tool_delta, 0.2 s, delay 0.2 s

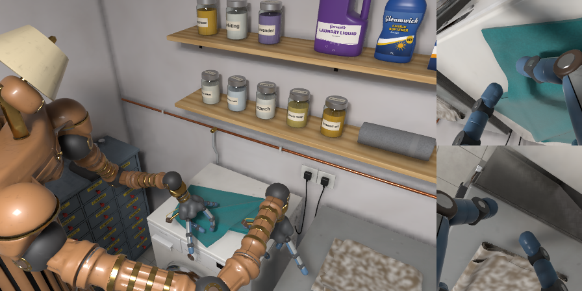R 176 1017 814, 0 100 0, 75 0 66, 44, tips 0 -32 179, 146 0 158, 0 31 179, -144 0 159. L -92 1106 1012, 47 87 -17, -82 50 29, 30, tips 0 25 179, 145 0 158, 0 -25 179, -146 0 157. Camera 2014, -2 55 84, 100 3 0

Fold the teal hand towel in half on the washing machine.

R503499501500500500501t500500500i500500500m500500500r498500499 L494495482498500500501t500500500i500500500m500499500r501500500
